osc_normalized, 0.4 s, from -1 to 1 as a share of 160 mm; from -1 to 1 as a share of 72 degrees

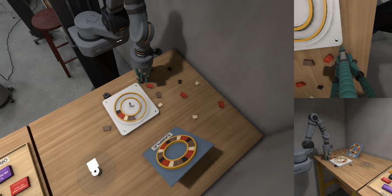R 401 96 18, 0 0 -100, -80 -60 0, 26. Base. Camera 785 -159 681, -37 28 -89, 57 82 2

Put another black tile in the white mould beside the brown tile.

[0.028, -0.029, 0.183, 0.002, 0.007, -0.007, 0.66, 0.000, 0.000, 0.000]
